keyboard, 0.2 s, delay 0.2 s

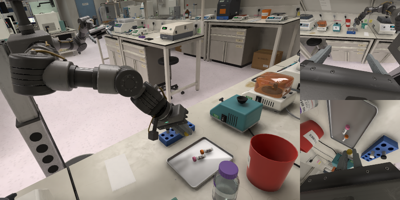R 85 413 492, 58 80 16, -78 48 40, 16. L -331 184 1234, 52 33 -79, -85 17 -49, 110. Camera 512, -5 48 87, 99 10 0

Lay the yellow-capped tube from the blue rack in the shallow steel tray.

R> a4 f26 s27 i12 e14 j1 x5
